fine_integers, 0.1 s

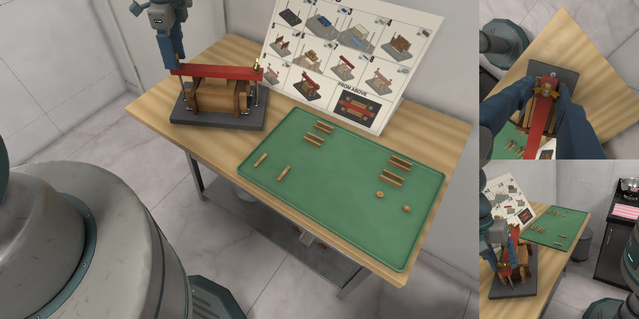R 595 175 964, -1 0 -100, 96 27 0, 42. Camera 47 -293 1412, 53 29 -80, 43 -90 -5
59469,17452,96397,-18974,-24966,25,4152

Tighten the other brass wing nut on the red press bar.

59496,17480,96353,-18964,-24971,49,5658
